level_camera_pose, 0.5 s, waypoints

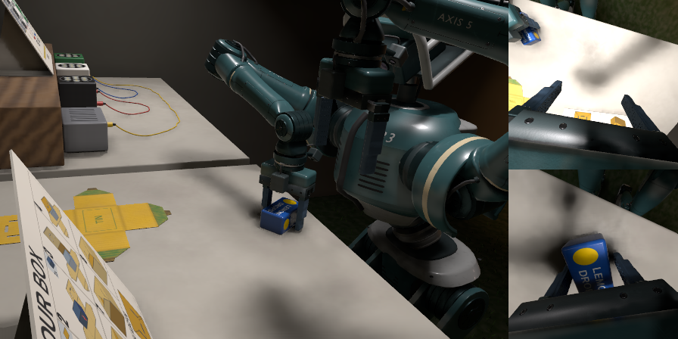R 101 457 912, 0 100 0, 84 0 -54, 72. L 143 201 630, 0 100 0, 40 0 -92, 110. Base. Camera 474, 3 36 93, 100 -9 0
R525614478500600500584500446072 L536550407500600500540500408110 B500500500

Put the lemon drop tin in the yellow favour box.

R525614478500600500584500446064
